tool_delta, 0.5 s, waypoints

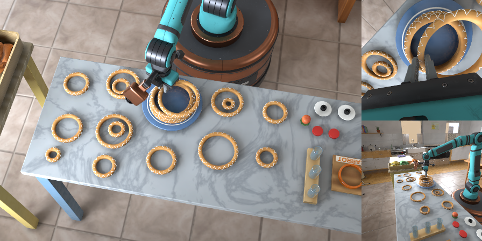R -72 1524 865, 0 100 0, 83 0 -56, 16. Camera 1620, -1 90 43, 100 1 0

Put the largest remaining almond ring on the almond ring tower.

R500464512500500500494
